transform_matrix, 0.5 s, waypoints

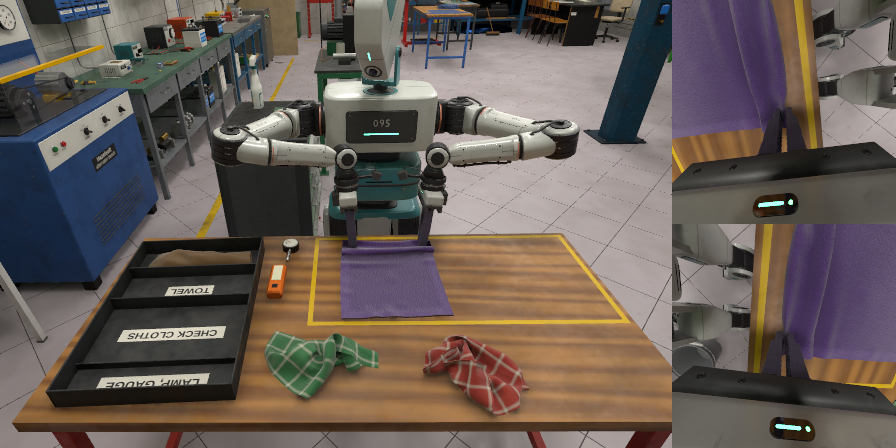R 292 -86 841, 12 8 -99, 99 -1 12, 8. L 295 119 841, 12 -9 -99, -99 2 -12, 8. Base. Camera 1299 -106 1535, -85 -2 -53, -1 100 -2
right matrix: -0.004 0.992 0.124 0.292 0.996 -0.007 0.084 -0.086 0.084 0.124 -0.989 0.841; gripper: 0.008
left matrix: -0.031 -0.992 0.122 0.295 -0.996 0.020 -0.088 0.119 0.085 -0.124 -0.989 0.841; gripper: 0.008
base: 0.000 0.000 0.000

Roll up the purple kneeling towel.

right matrix: 0.026 0.994 -0.102 0.305 0.996 -0.017 0.086 -0.088 0.084 -0.104 -0.991 0.859; gripper: 0.000
left matrix: 0.004 -0.995 -0.102 0.307 -0.996 0.005 -0.086 0.119 0.086 0.102 -0.991 0.860; gripper: 0.004
